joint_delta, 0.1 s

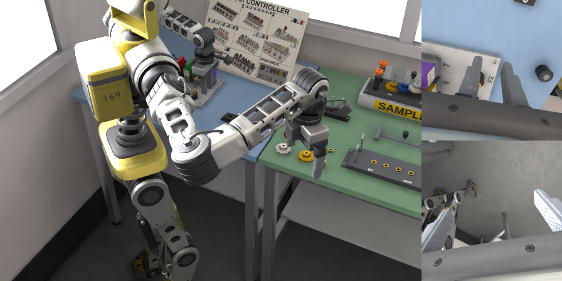R joints 50 104 -33 110 105 -104 12, 290 -475 352, 0 0 -100, 0 -100 0, 110. L joints 51 61 -77 127 62 -83 14, 313 221 85, 0 0 -100, -78 -62 0, 27. Torso joints 482. Base. Camera -230 -1254 1232, 26 70 -67, 92 -38 -4

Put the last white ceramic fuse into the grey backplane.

R500500499500500500500500 L530361505431501439547500 B500500500
